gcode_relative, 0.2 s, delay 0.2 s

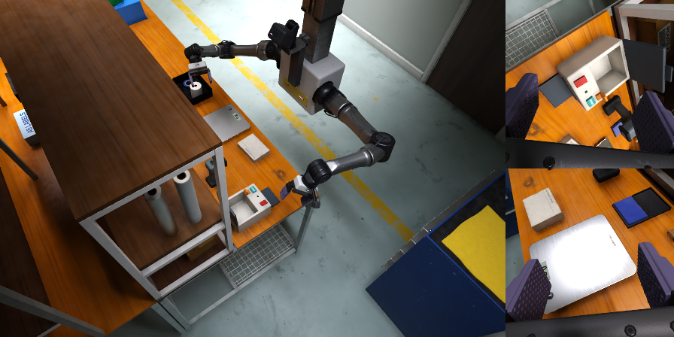R 483 -313 238, 26 85 -45, 95 -30 -1, 88. L 538 536 296, 52 -12 -84, 70 -50 50, 94. Base. Camera 1070 987 1566, -32 -44 -84, -82 57 1

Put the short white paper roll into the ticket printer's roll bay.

T1 G91 G1 X-8.8 Y-47.6 Z-0.8 A1.0 B0.1 C1.6 S87.8
